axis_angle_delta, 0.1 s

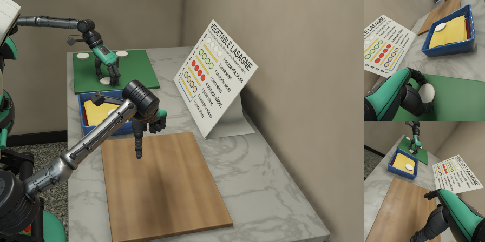R 494 -290 161, 0 -1 -100, 42 91 -1, 96, tips 15 -12 123, 24 104 125, 6 106 125, -10 40 66, -21 39 60. L 476 299 27, 0 0 -100, -64 77 -1, 49, tips 15 -14 125, 23 -77 125, 6 -78 125, -10 -40 64, -21 -39 58. Base. Camera 317 -1045 771, 28 77 -57, 95 -30 6

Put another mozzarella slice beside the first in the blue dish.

right position: 0.0 0.0 0.0; thumb: 0.0 0.0 0.0; index: 0.0 0.1 0.0; middle: 0.0 0.0 0.0; ring: 0.0 0.0 0.0; little: 0.0 0.0 0.0
left position: 0.0 0.0 1.3; rotation: -0.31 -0.93 0.19 0.1; gripper: 3.4; thumb: 0.0 -0.5 -0.1; index: 0.0 0.2 -0.1; middle: 0.0 0.2 0.0; ring: 0.0 -0.1 -0.3; little: 0.1 0.0 -0.2
base: 0.0 0.0 0.0
